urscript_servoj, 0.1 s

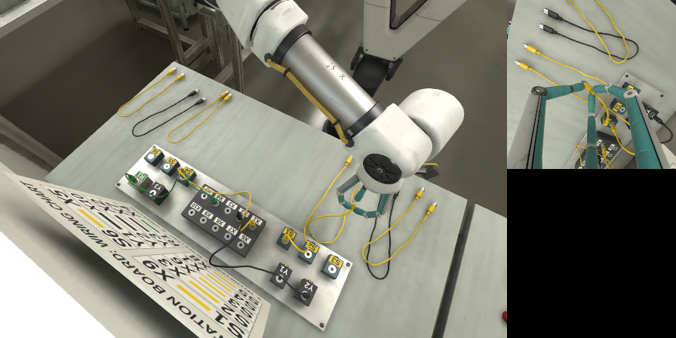R joints 106 15 -111 90 -77 70 -101, 497 75 118, 5 5 -100, 99 -14 4, 14, tips 0 -22 199, 8 4 201, -8 5 201. Torso joints 390. Base. Camera 772 -46 688, -40 -22 -89, -45 89 -2
servoj([1.8451, 0.2545, -1.9333, 1.5632, -1.3473, 1.2277, -1.7692])
rq_move(234)
set_thumb([0.000, -0.022, 0.199])
set_index([0.008, 0.004, 0.201])
set_middle([-0.008, 0.005, 0.201])
set_torso([0.390])
set_base([0.000, 0.000, 0.0000])

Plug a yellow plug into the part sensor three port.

servoj([1.9085, 0.2195, -1.9678, 1.6101, -1.5029, 1.1600, -1.6281])
rq_move(255)
set_thumb([0.000, -0.021, 0.199])
set_index([0.000, 0.003, 0.198])
set_middle([0.000, 0.004, 0.198])
set_torso([0.389])
